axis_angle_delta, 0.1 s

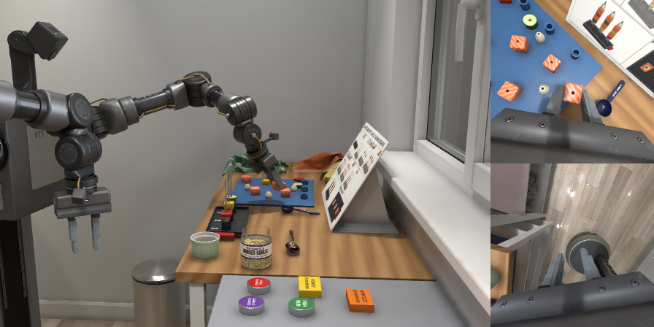R 400 -268 102, 0 0 -100, -71 -71 0, 32. L 639 468 79, 38 37 -85, 69 -72 0, 31. Base. Camera 1056 -1172 511, -30 93 -21, 95 31 0

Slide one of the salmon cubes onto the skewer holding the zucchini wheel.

right position: 0.0 0.0 0.0
left position: -2.4 -3.6 3.6; rotation: -0.01 -0.01 -1.00 6.8; gripper: 2.6
base: 0.0 0.0 0.0
